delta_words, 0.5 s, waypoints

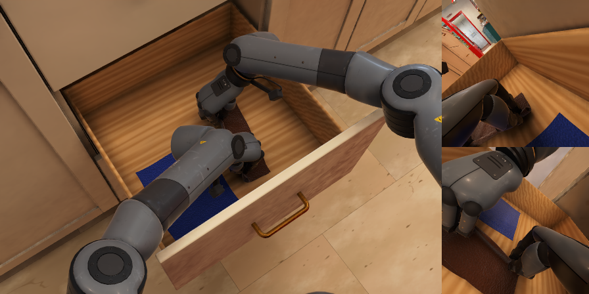R -3 1006 523, 0 100 1, -91 0 -42, 0, tips 16 38 124, 24 51 125, 6 49 125, -13 48 121. L 57 1006 399, 1 100 0, -90 1 -43, 0, tips 15 -37 124, 24 -49 124, 6 -49 125, -13 -48 121. Camera 1464, 0 91 41, 100 -1 0

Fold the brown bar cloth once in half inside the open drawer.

R right 0 open 29t500485499i501520500m500521500r498520499 L right 0 open 29t502514499i503478499m500480499r498480499
